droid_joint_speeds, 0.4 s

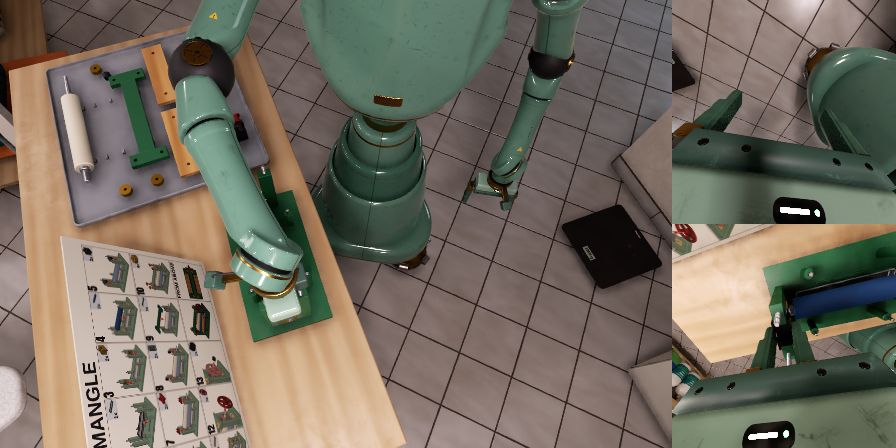R joints 91 11 -98 48 124 -99 129, 603 -124 1006, -1 0 -100, -88 -47 1, 22. L joints -19 21 -19 56 30 -33 14, 75 344 521, 1 0 -100, 0 -100 0, 110. Torso joints 397. Base. Camera 793 -5 1765, -41 -6 -91, -17 99 1

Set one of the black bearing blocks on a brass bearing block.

[-0.15, -0.06, -0.03, -0.13, -0.12, 0.17, -0.13, 0.86, 0.00, 0.00, 0.00, 0.00, 0.00, 0.00, 0.00, 0.00, 0.000, 0.000, 0.000, 0.000]
